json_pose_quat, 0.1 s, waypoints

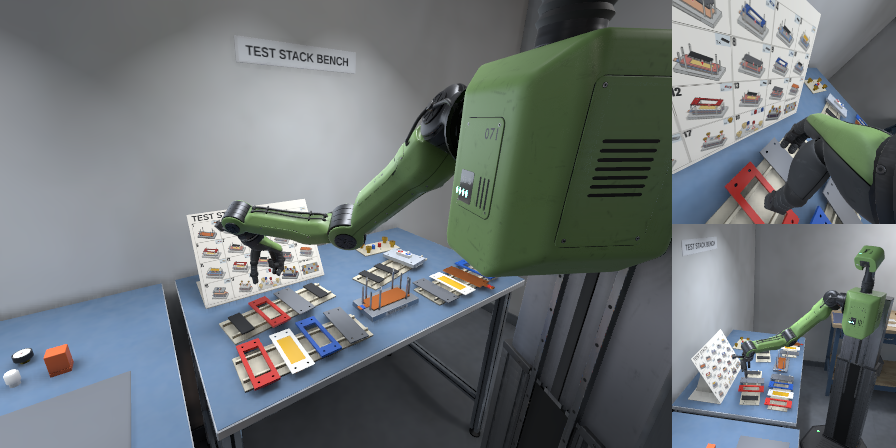R 454 -497 114, 2 11 -99, -63 -77 -10, 68, tips 15 5 124, 24 89 125, 6 88 125, -10 40 66. Base. Camera 328 341 559, -9 -94 -32, -100 10 1
{"arm": {"position": [0.454, -0.497, 0.114], "rotation": [0.056, -0.941, 0.335, 0.008], "gripper": 0.068, "thumb": [0.015, 0.005, 0.124], "index": [0.024, 0.089, 0.125], "middle": [0.006, 0.088, 0.125], "ring": [-0.010, 0.040, 0.066]}, "base": [0.000, 0.000, 0.000]}

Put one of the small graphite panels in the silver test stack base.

{"arm": {"position": [0.414, -0.505, 0.080], "rotation": [0.022, -0.917, 0.398, 0.009], "ring": [-0.010, 0.039, 0.067]}}
